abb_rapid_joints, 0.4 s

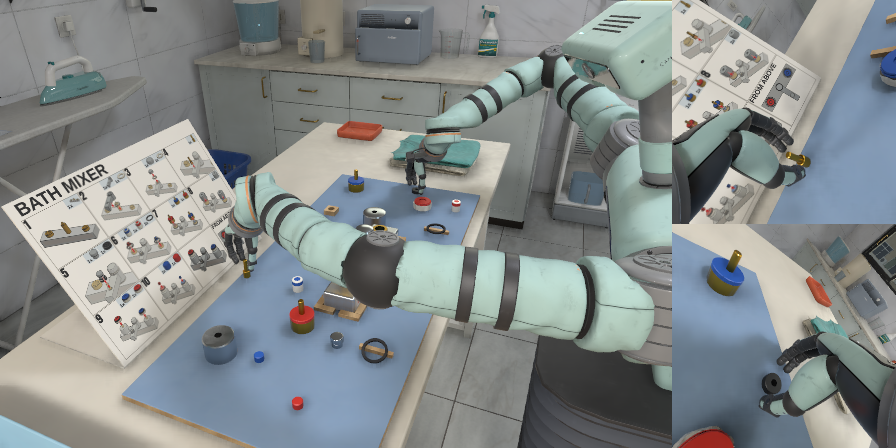R joints 120 87 -115 115 -143 88 -95, 548 -380 31, 0 0 -100, 62 -79 0, 42, tips 13 12 104, 20 67 105, 5 66 105. L joints 104 37 -79 49 104 -59 28, 758 98 49, 0 0 -100, -91 41 0, 28, tips 13 -19 104, 20 -59 105, 5 -60 105. Torso joints 131. Base. Camera 264 759 587, 36 -79 -50, -92 -40 -3
T_ROB_R: MoveAbsJ [119.7,86.6,-115.1,114.9,-143.2,88.5,-94.7], vmax, fine, tool0;
T_ROB_R: g_MoveTo 41.6;
T_ROB_R: Set_thumb [12.7,12.2,104.5];
T_ROB_R: Set_index [19.6,66.7,105.2];
T_ROB_R: Set_middle [4.9,66.2,105.4];
T_ROB_L: MoveAbsJ [103.7,37.3,-79.1,49.2,104.2,-59.3,28.1], vmax, fine, tool0;
T_ROB_L: g_MoveTo 27.5;
T_ROB_L: Set_thumb [12.8,-19.5,104.5];
T_ROB_L: Set_index [19.9,-59.4,105.2];
T_ROB_L: Set_middle [5.5,-59.7,105.2];
Set_torso [131.4];
Set_base [0.0,0.0,0.0];

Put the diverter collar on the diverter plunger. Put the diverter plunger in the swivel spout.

T_ROB_R: MoveAbsJ [119.0,86.5,-115.2,115.2,-143.8,88.1,-93.8], vmax, fine, tool0;
T_ROB_R: g_MoveTo 33.2;
T_ROB_R: Set_thumb [12.7,16.4,104.5];
T_ROB_R: Set_index [19.6,63.7,105.2];
T_ROB_R: Set_middle [4.9,63.1,105.1];
T_ROB_L: MoveAbsJ [103.7,37.6,-79.2,49.7,104.1,-59.3,28.3], vmax, fine, tool0;
T_ROB_L: g_MoveTo 18.6;
T_ROB_L: Set_thumb [12.8,-25.0,104.3];
T_ROB_L: Set_index [19.9,-54.8,105.0];
T_ROB_L: Set_middle [5.5,-53.6,105.0];
